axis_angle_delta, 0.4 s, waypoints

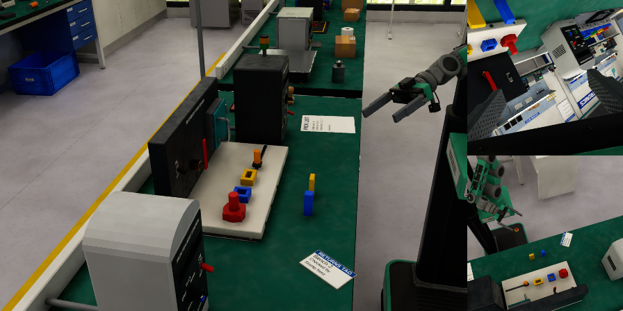R 168 -349 275, 70 -66 -29, 72 65 26, 110. Camera 1458 -431 854, -84 -23 -49, -24 97 -4

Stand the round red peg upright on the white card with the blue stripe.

position: 0.4 -0.7 -0.2; rotation: -0.49 0.83 0.28 3.7
